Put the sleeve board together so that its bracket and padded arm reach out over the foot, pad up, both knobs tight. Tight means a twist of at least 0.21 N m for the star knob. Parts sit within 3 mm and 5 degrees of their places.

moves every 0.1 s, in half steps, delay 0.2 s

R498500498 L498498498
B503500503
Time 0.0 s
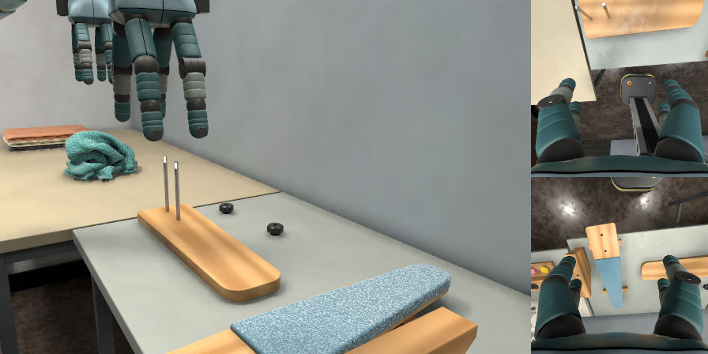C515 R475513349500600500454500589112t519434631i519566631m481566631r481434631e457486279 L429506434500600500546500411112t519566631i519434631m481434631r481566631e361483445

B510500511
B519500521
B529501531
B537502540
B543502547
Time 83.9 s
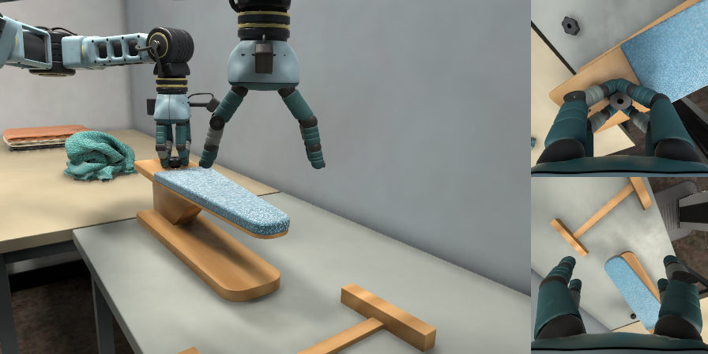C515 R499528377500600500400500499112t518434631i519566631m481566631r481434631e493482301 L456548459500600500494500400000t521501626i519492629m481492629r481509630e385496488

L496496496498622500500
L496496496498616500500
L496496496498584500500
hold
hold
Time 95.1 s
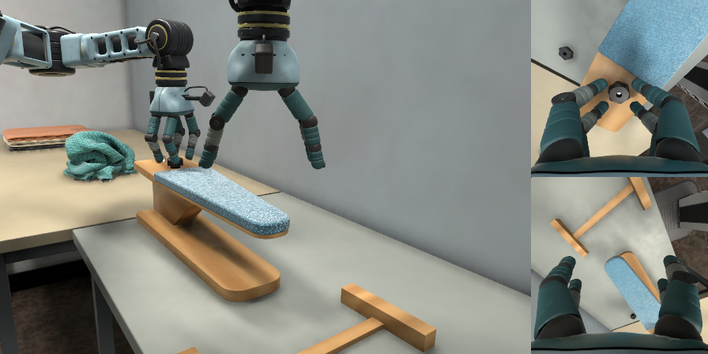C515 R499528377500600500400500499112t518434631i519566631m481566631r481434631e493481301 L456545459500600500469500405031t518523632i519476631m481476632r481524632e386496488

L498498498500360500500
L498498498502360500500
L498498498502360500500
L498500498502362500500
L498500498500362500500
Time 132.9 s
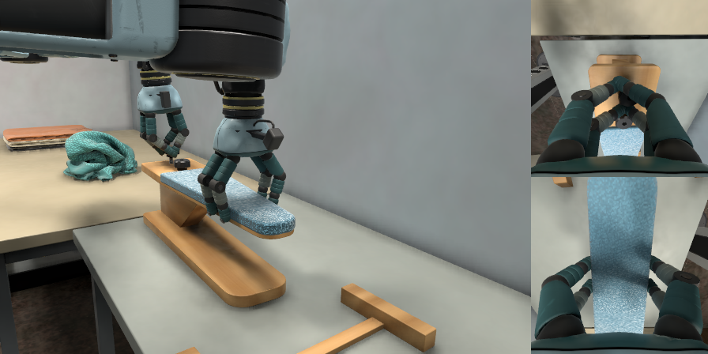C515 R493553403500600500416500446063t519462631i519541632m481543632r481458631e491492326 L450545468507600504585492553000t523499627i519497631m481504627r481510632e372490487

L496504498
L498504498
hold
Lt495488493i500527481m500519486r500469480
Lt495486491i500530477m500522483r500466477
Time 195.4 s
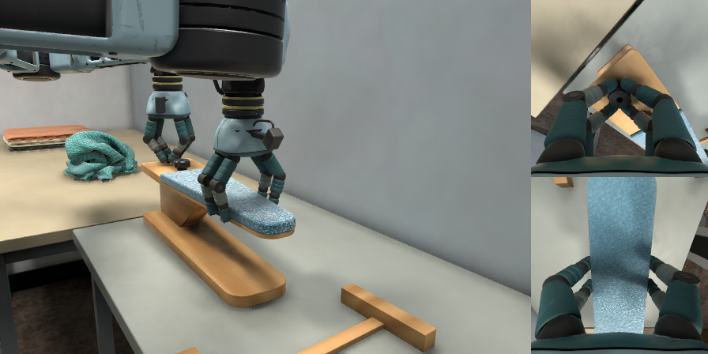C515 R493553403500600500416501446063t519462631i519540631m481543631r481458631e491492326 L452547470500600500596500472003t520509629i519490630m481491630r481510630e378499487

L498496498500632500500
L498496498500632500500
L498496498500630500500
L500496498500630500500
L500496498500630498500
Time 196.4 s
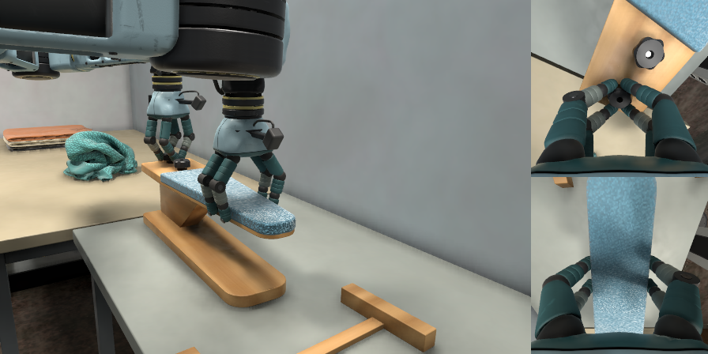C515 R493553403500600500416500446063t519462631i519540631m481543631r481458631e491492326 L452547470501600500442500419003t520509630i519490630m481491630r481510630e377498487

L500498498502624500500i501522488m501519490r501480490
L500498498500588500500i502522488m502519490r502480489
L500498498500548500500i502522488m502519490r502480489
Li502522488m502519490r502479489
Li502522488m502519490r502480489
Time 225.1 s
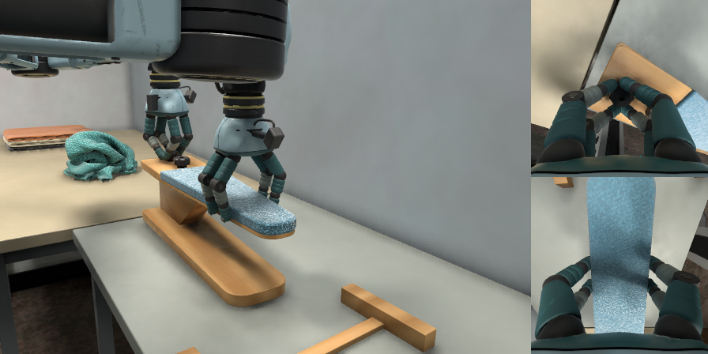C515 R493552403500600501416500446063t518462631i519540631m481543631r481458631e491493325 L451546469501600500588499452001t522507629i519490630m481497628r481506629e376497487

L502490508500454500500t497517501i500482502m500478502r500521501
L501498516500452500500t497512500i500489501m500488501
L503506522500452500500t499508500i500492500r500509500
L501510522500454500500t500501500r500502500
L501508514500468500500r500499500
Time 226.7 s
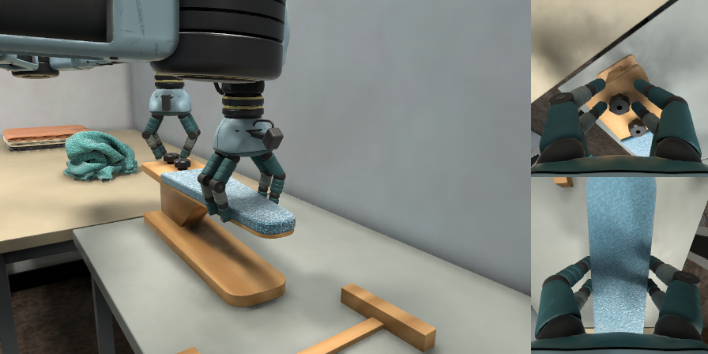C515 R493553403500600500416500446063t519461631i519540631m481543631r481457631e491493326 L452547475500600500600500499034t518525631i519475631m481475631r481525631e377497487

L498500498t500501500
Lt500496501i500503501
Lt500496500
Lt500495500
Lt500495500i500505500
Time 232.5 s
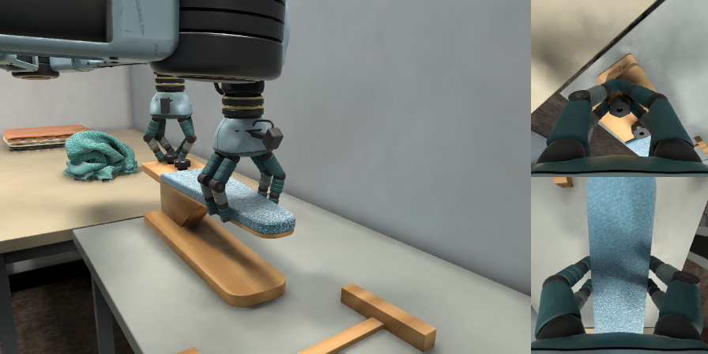C515 R493553403500600500416501446063t519461631i519540631m481543631r481457631e491493326 L452548474500600500599500489000t518503630i519494631m481479631r481521631e377498487

L504498496500532500500r500465481
L502498494500530500500
L502498496500522500500
hold
hold
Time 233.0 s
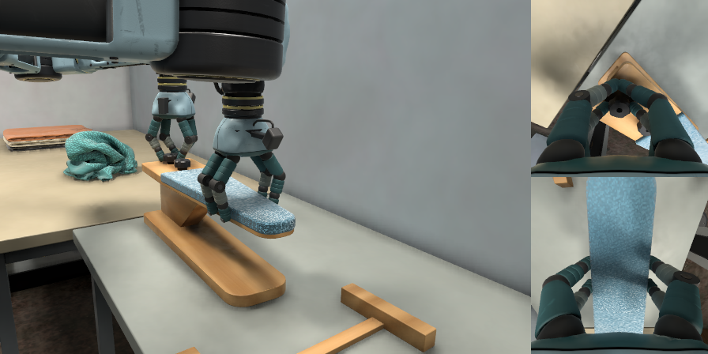C515 R493553403500600500416500446063t519461631i519540631m481543631r481457631e491493326 L453548474500600500595500468000t518503630i519494631m481479631r481521631e378499487

hold
hold
hold
hold
hold
Rt500521496i500463491r500540489
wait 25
L500498496500514498500
L502498494500524498500
L502498494500534500500
L504498494500534500500
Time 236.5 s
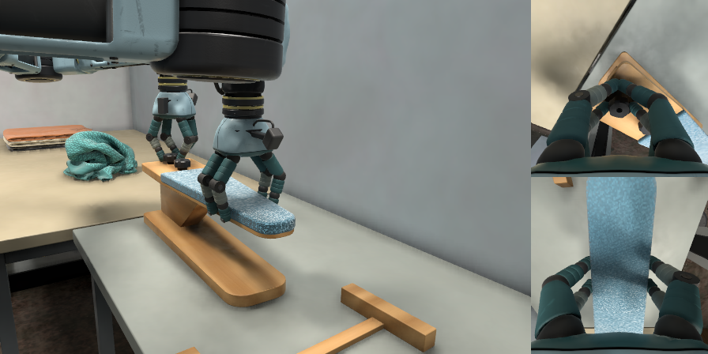C515 R493553403500600500416500446062t519462631i519540631m481543631r481457631e491493326 L454548474500600500593500464000t518503630i519494631m481479631r481521631e378499487

L502498494500526500500
L500498496
hold
hold
hold
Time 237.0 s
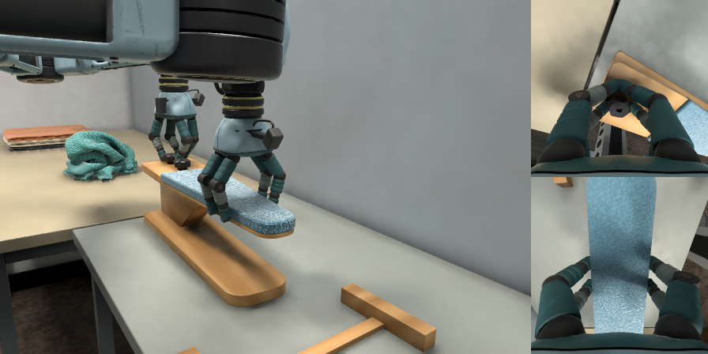C515 R493553403500600500416500446062t519462631i519540631m481543631r481457631e491493326 L454548474500600500585500448000t518503630i519494631m481479631r481521631e379500487

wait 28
L500498496502512500500
L502498496502522500500
L502498494500530500500
L502498494500530500500
L500498494500522500500
L500498496
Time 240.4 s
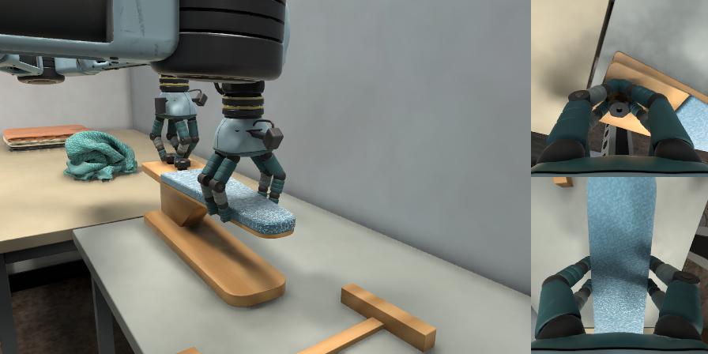C515 R493553403500600500416500446062t519462631i519540631m481543631r481457631e491493326 L455548474500600500580500440000t518503630i519494631m481479631r481521631e380500487

hold
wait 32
Lt500480487i500532476m500533483r500467483
Lt500494494i500517488m500521491r500479491
Lt500513500i500492498m500503498r500497498
Lt500520501i500479500m500494500r500506500
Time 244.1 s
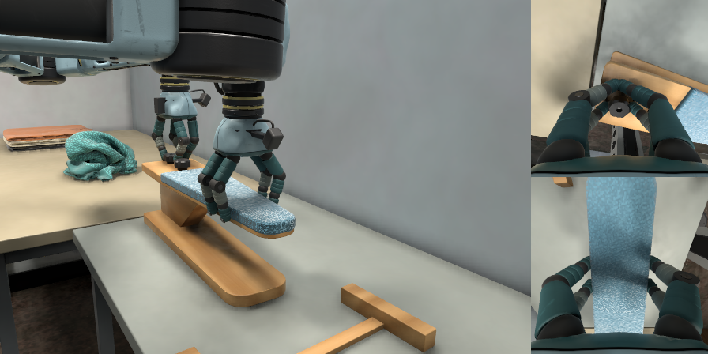C515 R493553403500600500416500446062t519462631i519540631m481543631r481457631e491493326 L455548473500600500575500433000t518504630i519494631m481479631r481521631e380501487

Lt500520502i500478502m500494501r500507501
Lm500494501r500506501
Lm500497501r500503501
Lm500499500
hold
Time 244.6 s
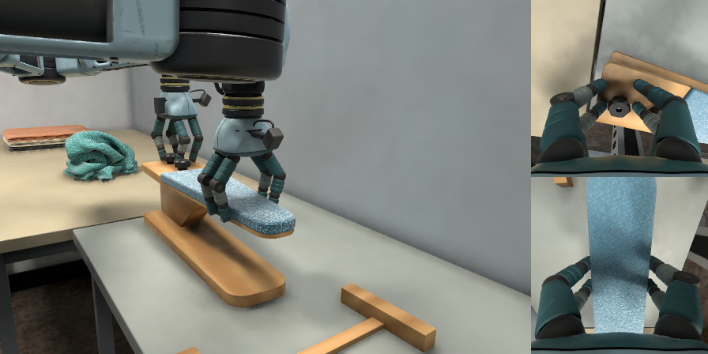C515 R493553403500600500416500446062t519462631i519540631m481543631r481457631e491493326 L455548473500600500574500433035t518526631i519475631m481473631r481527631e380501487

Lr500499500
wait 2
L498486498
L498474496
L500466492500502500500
L505466484
L518472465500506500500
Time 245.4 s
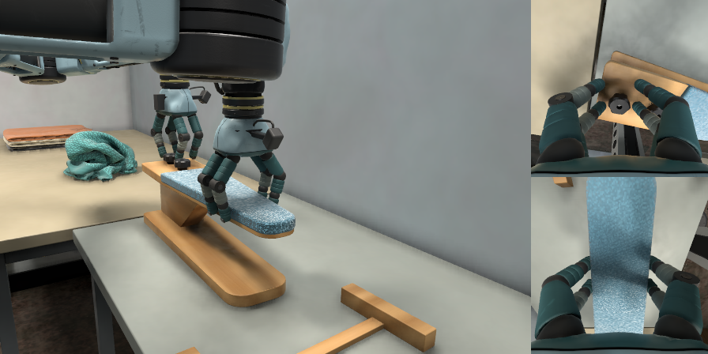C515 R493553403500600500416500446062t519462631i519540631m481543631r481457631e491493326 L455546473500600500574500433038t518527631i519473631m481472631r481527631e380500487

L533482444500508500500m500501500
L542492430500512500500
L540502428500512500500e567528487
L527514445
L514520469500506498500e520500497
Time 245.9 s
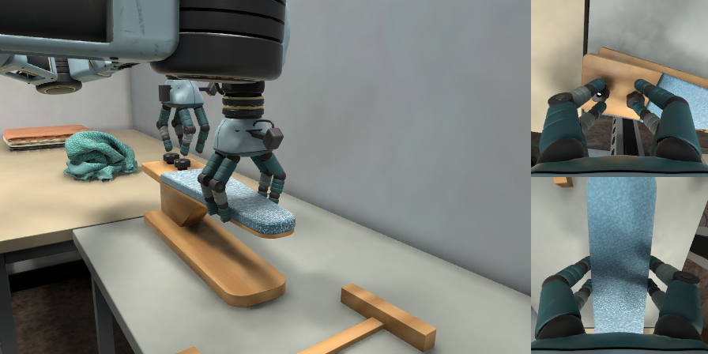C515 R493553403500600500416500446062t519462631i519540631m481543631r481457631e491493326 L461542464500600500570500429038t518527631i519473631m481473631r481527631e388505486

L505518486
hold
hold
L498500498500500500500
hold
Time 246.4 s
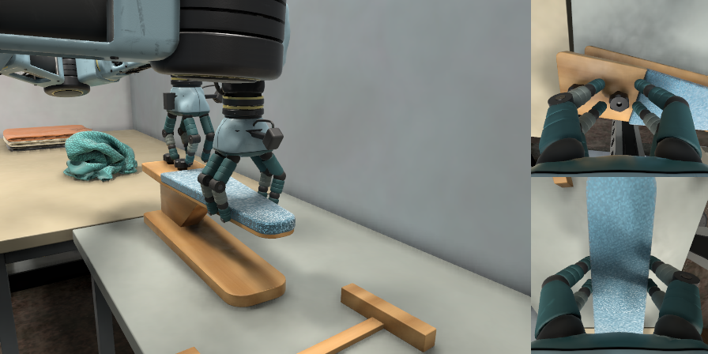C515 R493553403500600500416500446062t519462631i519540631m481543631r481457631e491493326 L463545459501600500568500426038t518527631i519473631m481473631r481527631e393506485

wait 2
L500502498m500501500r500499500
L502508498t500495499i500507498m500508498r500492498
L500514498t500497500i500503500m500502500r500497500
L498516498t500494499i500509498m500509498r500490498
Lt500500501i500499501m500499501r500501501
L498506498
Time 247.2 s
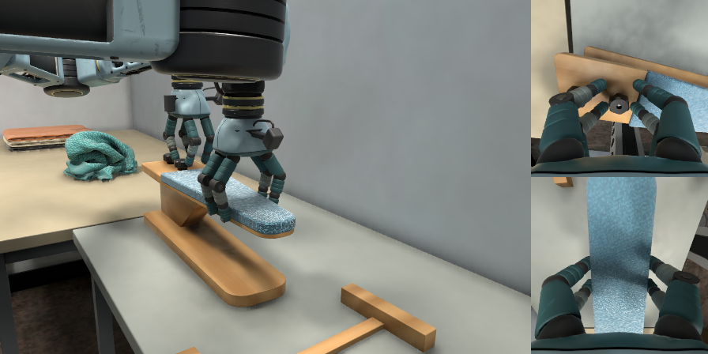C515 R493553403500600500416500446062t519462631i519540631m481543631r481457631e491493326 L464546460500600500568500426031t518524631i519477630m481476631r481523631e393506485

Lr500502500
Lt500495500i500504501r500500499
Li500505500m500501500r500499500
Lt500494500i500505500r500500501
Lt500494500i500506500r500500501
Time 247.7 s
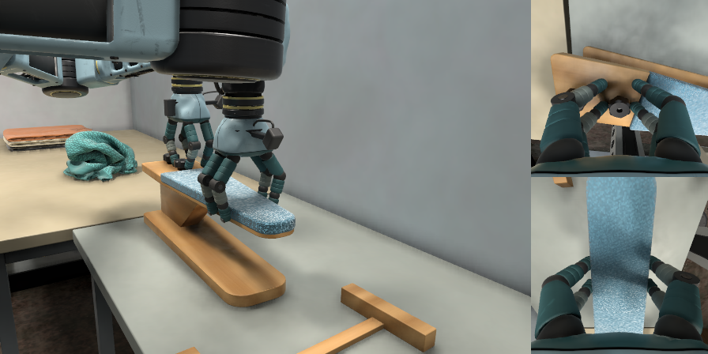C515 R493553403500600500416500446062t519462631i519540631m481543631r481457631e491493326 L463548460500600500568500426030t518523631i519477631m481476631r481524631e393507485

Lt500495500i500505500r500501500
Lt500494500i500505500
Lt500494500i500505500
Lt500494500i500505500
Lt500494500i500505500
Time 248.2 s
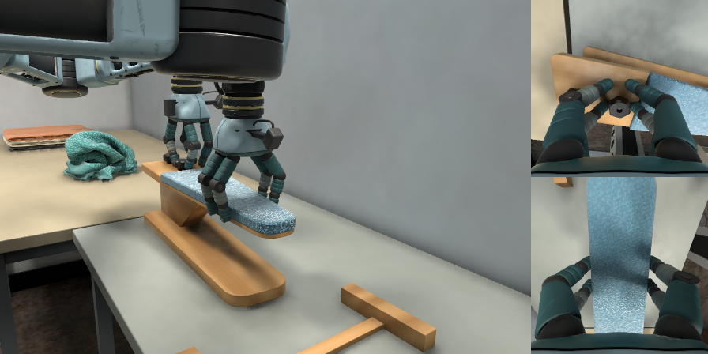C515 R493553403500600500416500446062t519462631i519540631m481543631r481457631e491493326 L464548460500600500568500426012t518514631i519485631m481476631r481524631e393507485

Lt500494500i500505500
Li500505500
Li500505500
Lt500494497i500509496m500511497r500490498
Lt500486492i500521488m500524491r500477492
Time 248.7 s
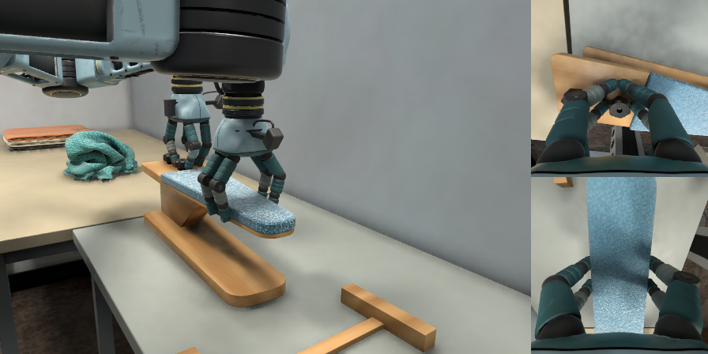C515 R493553403500600500416500446062t519462631i519540631m481543631r481457631e491493326 L464548460500600500568500426000t518505632i519491632m481476631r481524631e393507485

Lt500478485i500531477m500535482r500466483
Lt500477485i500533475m500537480r500464481
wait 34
L500498498500502500500
L500498496500510500500
L502498494500522500500
L502496494500530500500
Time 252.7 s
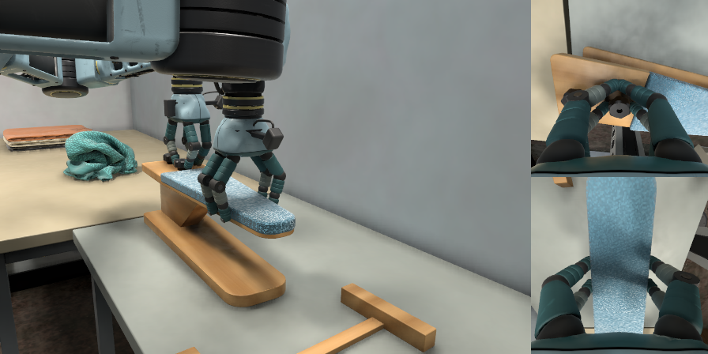C515 R493553403500600500416500446062t519462631i519540631m481543631r481457631e491493326 L464548460500600500567500426000t518503630i519493631m481479631r481521631e393507485

L502496494500534500500
L500498492500536500500
L500498492500538500500
L500498492500540500500
L500498492502540500500
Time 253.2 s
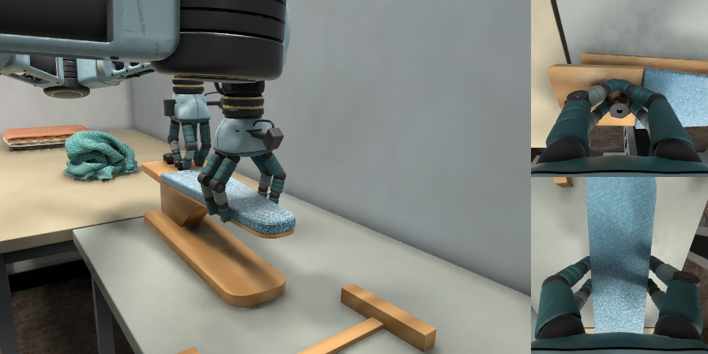C515 R493553403500600500416500446062t519462631i519540631m481543631r481457631e491493326 L464548459500600500552500414000t518503630i519493631m481480631r481521631e394507485

L500498494502530500500
L498498496
hold
hold
hold
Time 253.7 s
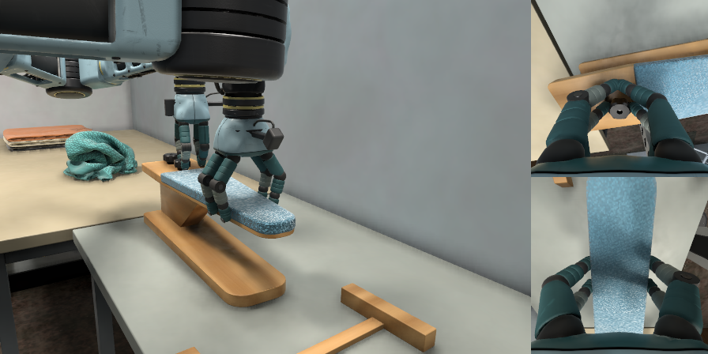C515 R493553403500600500416500446062t519462631i519540631m481543631r481458631e491493326 L465548458500600500531500405000t518503630i519493631m481480631r481521631e395507485

L494498496500514500500
L496498494500524500500
L496498492500534500500
L494498492500534502500
L494498494500526502500
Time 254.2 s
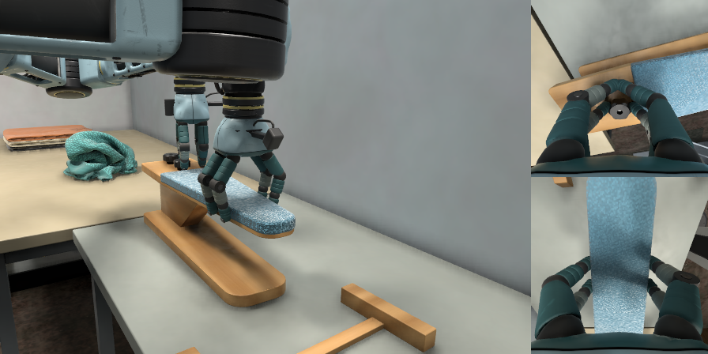C515 R493553403500600500416500446062t519462631i519540631m481543631r481458631e491493326 L465548458501600500524500403000t518503630i519493631m481480631r481521631e395507485

hold
L494498498500508500500
hold
hold
hold
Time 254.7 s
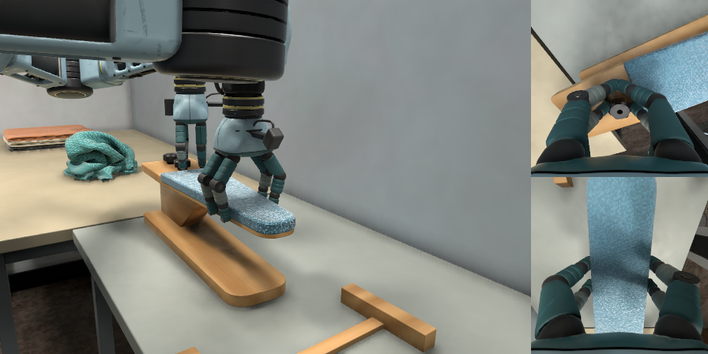C515 R493553403500600500416500446062t519462631i519540631m481543631r481458631e491493326 L465548457501600500511500401000t518503630i519493631m481480631r481521631e395507485

Lt500483490i500526483m500528487r500472487
Lt500489494i500519489m500520492r500480492
Lt500492496i500514493m500514495r500485495
Lt500494497i500510495m500510497r500489497
Lt500496498i500508496m500507498r500491498
Lt500497498i500506497m500505498r500493498
Lt500498499i500505498m500504499r500495499
Li500503498m500503499r500496499
Lt500498500i500503499m500502499r500496499
Li500502499r500497499
hold
Lt500499499m500502500
Li500502499m500501500r500497499
hold
Lt500499500r500498500
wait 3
Rt500517498i500470495m500467494r500532493 L498490496
Rt500506499i500488499m500487499r500513499 L498480496m500501500
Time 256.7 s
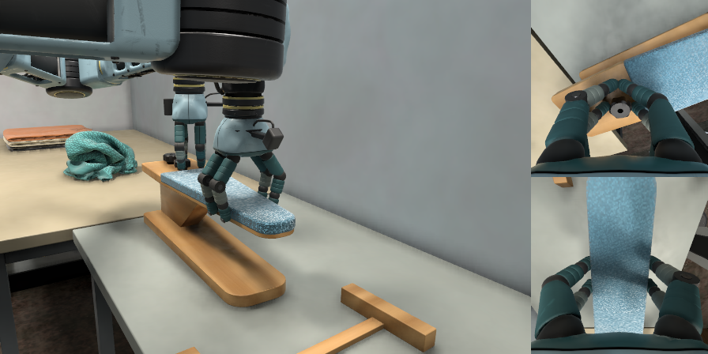C515 R493553403500600500416500446062t519462631i519540631m481543631r481457631e491493326 L465548457501600500510500400000t518505631i519491631m481478631r481524631e395507485

R498496498t500499500i500501500m500501500r500499500 L498470496t500504500i500497500m500499500r500498499
R498490498t500497500i500503500m500503500r500497500 L498462498t500508500i500495500m500503500r500495500
R500468498t500496500i500505500m500505500r500496500 L498446498500492500500t500522500i500481500m500493500r500505500e512482501
R500440500t500484500i500514500m500514500r500487500 L496430498500484500500t500511500i500492500m500503500r500496500e514466505
R500410500t500486500i500512500m500512500r500489500 L490412498500472500500t500516500i500484500m500491500r500509500e510446508
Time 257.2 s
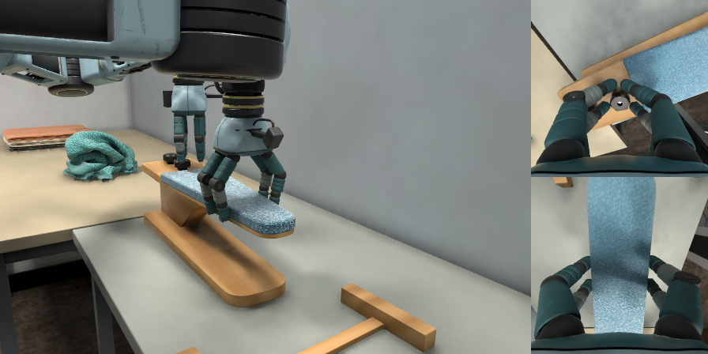C515 R493552403500600500416500446068t519459631i519543631m481545631r481454631e491492326 L465543457501600500510500400006t518511631i519488631m481479631r481522631e396506485

R496390498t500491500m500506500r500494500 L478400497500466500500t500505500i500494500m500498500r500502500
R488378491 L470398497500460500500t500516500i500484500m500485500r500515500
R477376483i500501500 L464406496500458502500t500516500i500483500m500484500r500516500
R467382476m500499500 L464422496500458502500
R461394474 L466438494500460502500
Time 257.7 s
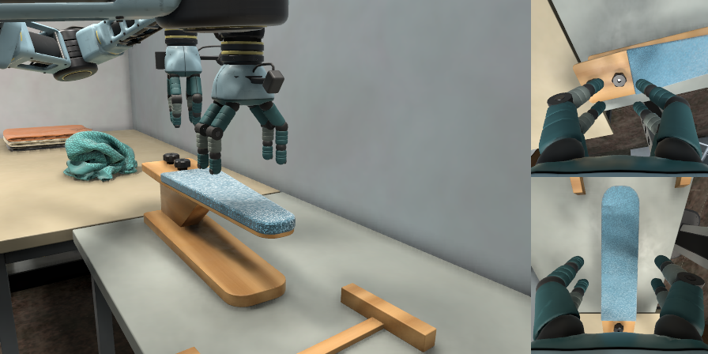C515 R492532403500600501416501446094t518445631i519555632m481555632r481445631e491484326 L462524457501600500531500405048t518533632i519469631m481469631r481531631e396497487

R471428479 L476460495500472502500
hold
Lm500499500
R498498498
hold
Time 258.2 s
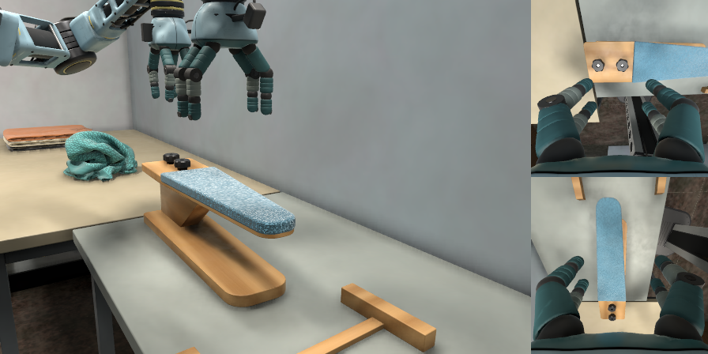C515 R486515399500600501416501446094t518445631i519555632m481555632r481445631e491476324 L456514456501600500551500414069t518542631i519457631m481458631r481542631e395493487

hold
hold
hold
hold
hold
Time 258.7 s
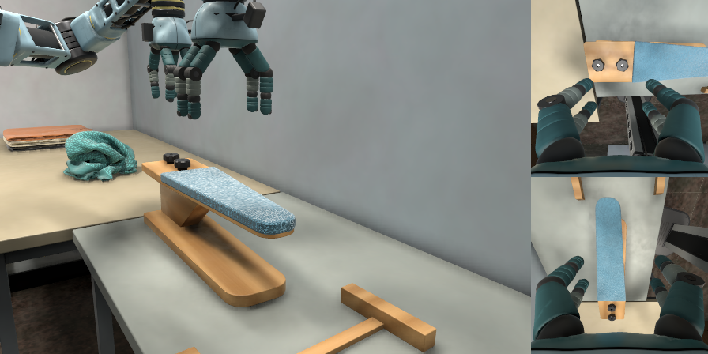C515 R486515399500600500416500446094t518445631i519555632m481555632r481445631e491475324 L456514456500600500551500414069t518542631i519457631m481458631r481542631e396493487

hold
hold
hold
hold
hold
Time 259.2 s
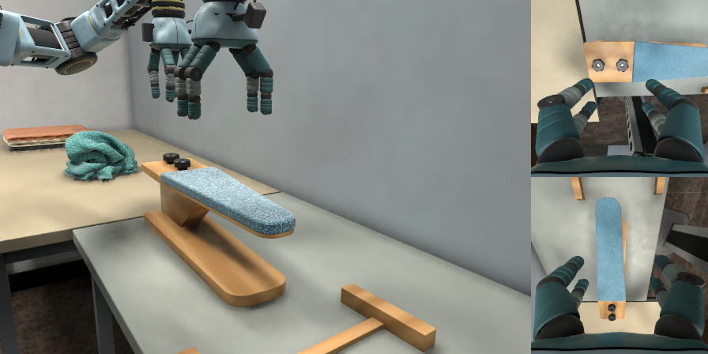C515 R486515399500600500416500446094t518445631i519555632m481555632r481445631e491475324 L457514456500600500551500414069t518542631i519457631m481458631r481542631e396493487

hold
hold
hold
hold
hold
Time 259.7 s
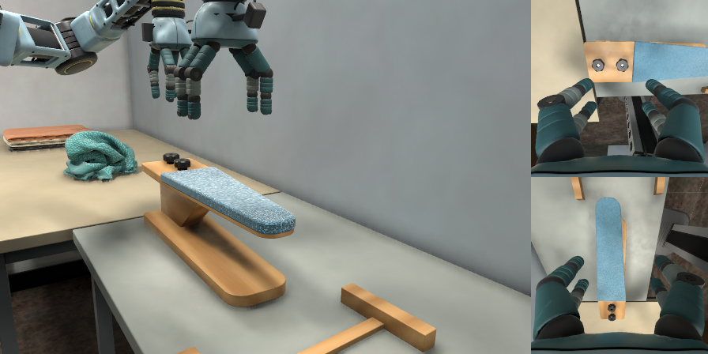C515 R486515399500600500416500446094t518445631i519555632m481555632r481445631e491475324 L457514456500600500551500414069t518542631i519457631m481458631r481542631e396493487

done
